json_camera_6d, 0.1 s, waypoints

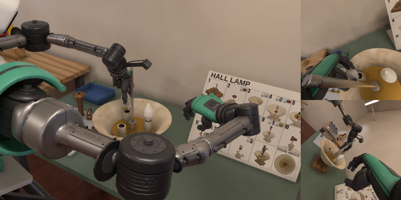R 132 62 971, -11 44 89, -62 -73 29, 28, tips 15 25 124, 24 68 125, 6 69 125, -10 40 66, -21 39 60. L -87 -10 1208, -3 89 46, -15 45 -88, 27, tips 15 -25 124, 24 -65 125, 6 -68 126, -10 -43 56, -22 -42 51. Base. Camera 1504, 1 -88 -47
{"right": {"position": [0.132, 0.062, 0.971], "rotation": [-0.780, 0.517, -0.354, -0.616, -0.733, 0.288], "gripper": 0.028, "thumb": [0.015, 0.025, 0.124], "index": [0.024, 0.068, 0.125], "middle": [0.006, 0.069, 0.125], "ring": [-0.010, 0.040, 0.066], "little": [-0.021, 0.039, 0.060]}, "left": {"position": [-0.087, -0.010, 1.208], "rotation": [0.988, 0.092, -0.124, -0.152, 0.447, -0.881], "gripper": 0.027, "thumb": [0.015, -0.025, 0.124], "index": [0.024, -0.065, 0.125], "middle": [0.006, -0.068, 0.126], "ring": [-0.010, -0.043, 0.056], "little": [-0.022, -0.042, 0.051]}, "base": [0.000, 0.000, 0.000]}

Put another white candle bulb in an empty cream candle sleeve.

{"right": {"position": [0.132, 0.061, 0.970], "rotation": [-0.772, 0.521, -0.364, -0.625, -0.728, 0.283], "gripper": 0.028, "thumb": [0.015, 0.025, 0.124], "index": [0.024, 0.067, 0.125], "middle": [0.006, 0.069, 0.125], "ring": [-0.010, 0.040, 0.066], "little": [-0.021, 0.039, 0.060]}, "left": {"position": [-0.087, -0.004, 1.211], "rotation": [0.988, 0.092, -0.125, -0.154, 0.450, -0.880], "gripper": 0.012, "thumb": [0.016, -0.038, 0.121], "index": [0.023, -0.059, 0.123], "middle": [0.006, -0.061, 0.123], "ring": [-0.011, -0.043, 0.055], "little": [-0.022, -0.042, 0.050]}, "base": [0.000, 0.000, 0.000]}
